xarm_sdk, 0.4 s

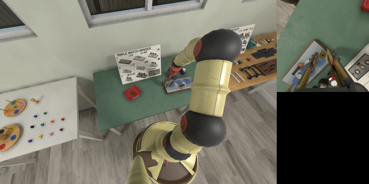R 527 -135 83, 0 0 -100, 62 78 0, 35. Base. Camera 42 184 887, 47 -4 -88, -9 -100 0
arm.set_servo_cartesian([527.2, -134.7, 83.5, 179.8, -0.1, 141.5])
arm.set_gripper_position(228)
base.move(0.0, 0.0, 0.0)

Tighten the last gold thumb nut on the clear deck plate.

arm.set_servo_cartesian([527.3, -134.7, 83.5, 179.9, 0.2, 192.2])
